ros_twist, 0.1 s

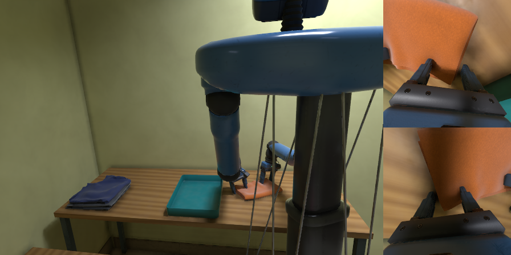R 529 -232 20, 0 20 -98, -11 97 20, 60. L 505 -40 21, 5 -19 -98, -11 97 -20, 71. Base. Camera -658 514 746, 94 -23 -25, -26 -96 -7

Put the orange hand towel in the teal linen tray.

right_twist: {linear: {x: 0.000, y: 0.000, z: 0.000}, angular: {x: 0.00, y: 0.00, z: 0.00}}
right_gripper: {position: 0.052}
left_twist: {linear: {x: 0.000, y: 0.000, z: 0.000}, angular: {x: 0.00, y: 0.00, z: 0.00}}
left_gripper: {position: 0.059}
cmd_vel: {linear: {x: 0.000, y: 0.000}, angular: {z: 0.00}}
